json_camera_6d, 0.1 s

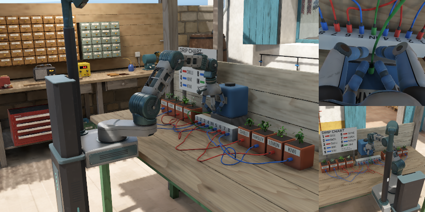R 313 20 1855, 16 94 31, 16 -33 93, 24, tips 0 -22 157, 23 0 157, 0 22 157, -22 0 157. Base. Camera 1466, -3 -97 -24
{"arm": {"position": [0.313, 0.020, 1.855], "rotation": [-0.974, 0.094, 0.206, 0.165, -0.332, 0.929], "gripper": 0.024, "thumb": [0.000, -0.022, 0.157], "index": [0.023, 0.000, 0.157], "middle": [0.000, 0.022, 0.157], "ring": [-0.022, 0.000, 0.157]}, "base": [0.000, 0.000, 0.000]}

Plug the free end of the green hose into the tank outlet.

{"arm": {"position": [0.308, 0.013, 1.850], "rotation": [-0.974, 0.094, 0.206, 0.164, -0.332, 0.929], "gripper": 0.023, "thumb": [0.000, -0.021, 0.157], "index": [0.022, 0.000, 0.158], "middle": [0.000, 0.021, 0.157], "ring": [-0.022, 0.000, 0.157]}, "base": [0.000, 0.000, 0.000]}
